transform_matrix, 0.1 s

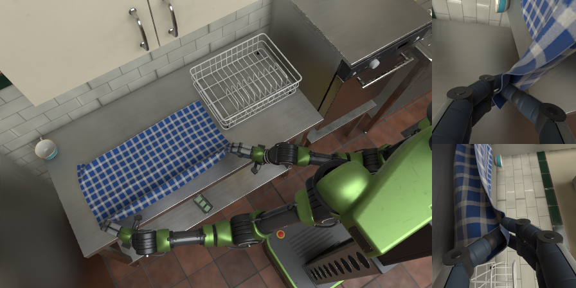R 489 275 1016, 73 68 -7, 5 5 100, 0, tips 0 -4 146, 12 5 147, -12 5 148. L 466 852 1015, 78 58 -24, -19 -14 -97, 0, tips 0 4 145, 12 -3 147, -12 -4 147. Camera 12 596 2360, 36 -19 -91, -51 -86 -3
right matrix: -0.686 0.049 0.726 0.489 0.728 0.049 0.684 0.275 -0.003 0.998 -0.069 1.016; gripper: 0.000; thumb: 0.000 -0.004 0.146; index: 0.012 0.005 0.147; middle: -0.012 0.005 0.148
left matrix: 0.597 -0.193 0.779 0.466 -0.802 -0.141 0.580 0.852 -0.002 -0.971 -0.239 1.015; gripper: 0.000; thumb: 0.000 0.004 0.145; index: 0.012 -0.003 0.147; middle: -0.012 -0.004 0.147

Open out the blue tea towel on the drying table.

right matrix: -0.699 0.040 0.714 0.453 0.716 0.049 0.697 0.275 -0.007 0.998 -0.063 0.979; thumb: 0.000 0.019 0.132; index: 0.012 -0.014 0.137; middle: -0.012 -0.014 0.137
left matrix: 0.590 -0.223 0.776 0.433 -0.808 -0.165 0.566 0.852 0.002 -0.961 -0.278 0.977; thumb: 0.000 -0.018 0.132; index: 0.012 0.015 0.138; middle: -0.012 0.014 0.137
